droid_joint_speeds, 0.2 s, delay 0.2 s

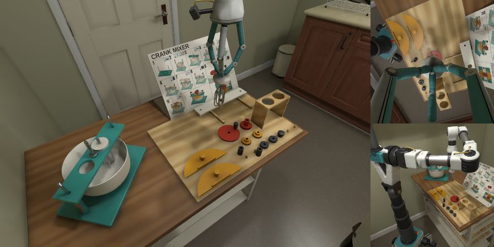R joints 88 84 -74 115 -85 103 -68, 368 -380 314, 0 -1 -100, 17 -99 0, 4, tips 0 -7 199, 7 4 199, -8 5 199. Torso joints 492. Base. Camera 216 132 616, 35 -62 -70, -89 -45 -5

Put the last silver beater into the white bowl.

[0.03, -0.68, 0.01, -0.34, -0.06, 0.07, 0.45, 1.00, 0.000, 0.000, 0.000, 0.000, 0.000, 0.000, 0.000, 0.000, 0.000, 0.000, 0.000, 0.000, 0.00]
